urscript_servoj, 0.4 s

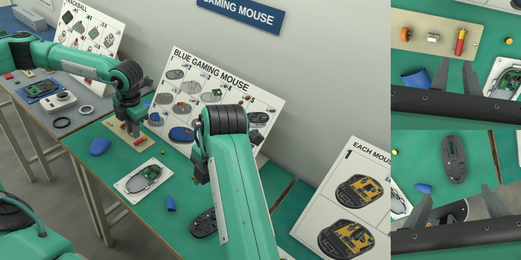R joints 46 79 -32 125 -88 106 -119, 424 -420 953, 0 0 -100, -33 -94 0, 78. L joints 82 9 -85 92 -99 94 -106, 536 -73 864, 1 -1 -100, -14 -99 1, 22. Torso joints 545. Camera 76 -563 1478, 65 37 -67, 55 -83 7
servoj([0.8014, 1.3839, -0.5530, 2.1788, -1.5344, 1.8512, -2.0707]) # right
rq_move(73) # right
servoj([1.4254, 0.1603, -1.4778, 1.6136, -1.7193, 1.6364, -1.8437]) # left
rq_move(203) # left
set_torso([0.545])

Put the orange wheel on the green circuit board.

servoj([0.8003, 1.3850, -0.5533, 2.1787, -1.5350, 1.8501, -2.0717]) # right
servoj([1.4241, 0.2974, -1.4773, 1.6432, -1.7132, 1.6294, -1.9503]) # left
rq_move(214) # left
